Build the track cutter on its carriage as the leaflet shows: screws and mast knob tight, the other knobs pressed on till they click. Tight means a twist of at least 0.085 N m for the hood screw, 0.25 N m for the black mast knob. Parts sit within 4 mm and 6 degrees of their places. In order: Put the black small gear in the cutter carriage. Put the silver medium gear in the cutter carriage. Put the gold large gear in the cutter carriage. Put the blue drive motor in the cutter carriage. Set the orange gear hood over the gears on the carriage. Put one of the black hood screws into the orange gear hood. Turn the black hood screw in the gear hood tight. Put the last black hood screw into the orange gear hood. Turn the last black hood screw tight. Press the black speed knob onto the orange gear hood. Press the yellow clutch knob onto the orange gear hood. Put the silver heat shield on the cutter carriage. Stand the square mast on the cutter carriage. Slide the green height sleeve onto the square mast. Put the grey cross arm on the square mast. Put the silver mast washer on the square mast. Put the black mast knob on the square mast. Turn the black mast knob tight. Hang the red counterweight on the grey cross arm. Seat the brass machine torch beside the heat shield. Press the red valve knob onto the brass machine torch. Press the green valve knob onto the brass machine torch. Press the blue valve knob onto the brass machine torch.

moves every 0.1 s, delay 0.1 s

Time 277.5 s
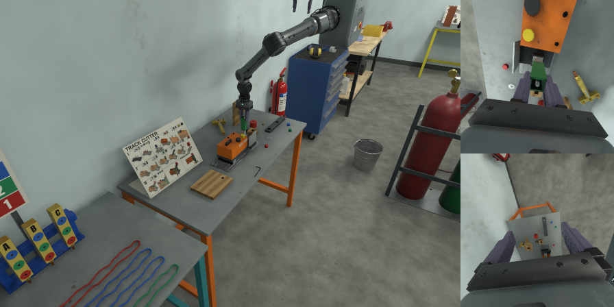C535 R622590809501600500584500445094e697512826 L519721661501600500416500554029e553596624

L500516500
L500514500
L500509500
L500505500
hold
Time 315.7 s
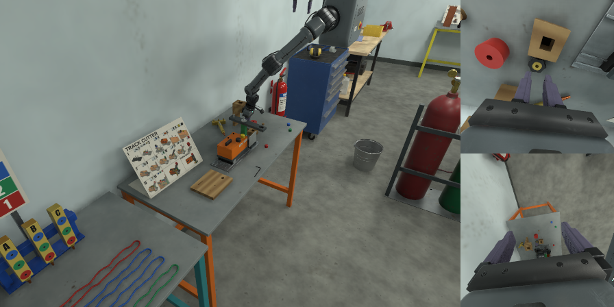C535 R622590809500600500584500445094e697512826 L524750709481598510452500412026e555628652

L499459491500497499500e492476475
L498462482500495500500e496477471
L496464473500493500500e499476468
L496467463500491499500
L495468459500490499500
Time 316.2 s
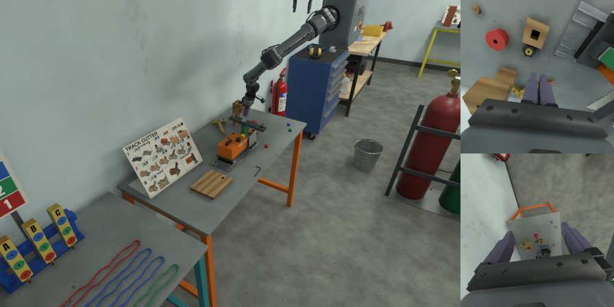C535 R622590809500600500584499445094e697512826 L522731700480598509460500408001e553617639

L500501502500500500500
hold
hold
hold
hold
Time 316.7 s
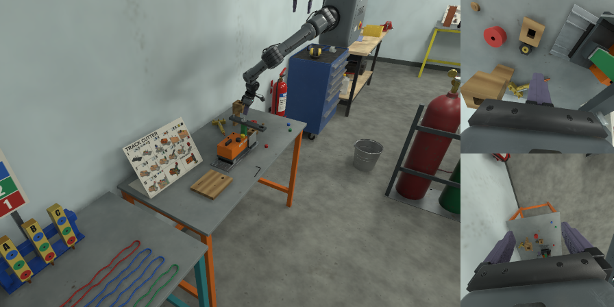C535 R622590809500600500584500445094e697512826 L522729698480598508463500407000e553615635

L502507504500501500500
L502513506500502500540
L504524512500504500540
L505533518500505500540
L505540521500505500540e502523532
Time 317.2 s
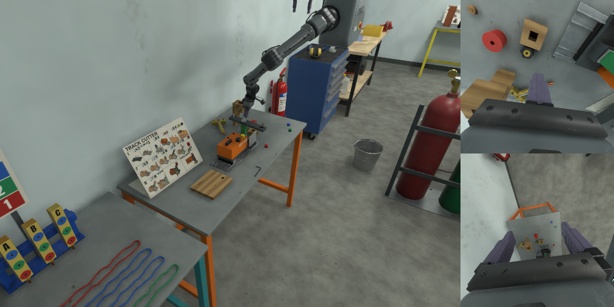C535 R622590809500600500584500445094e697512826 L523737702481598509458500409000e554619639

L504542520500505500540e503524535
L503535516500504500536
L504526510500503500500
L502517505
L501511501
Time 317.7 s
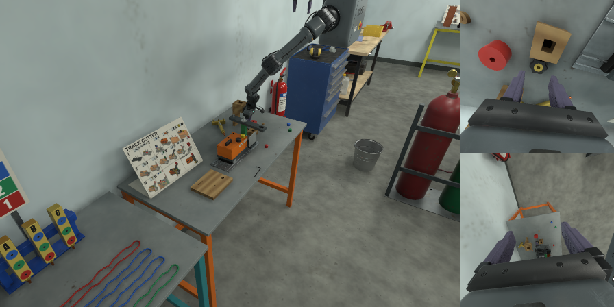C535 R622590809501600500584500445094e697512826 L525756710482598510452500412049e556631655

L500506500
L499503500
hold
L500500500
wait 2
L500502500
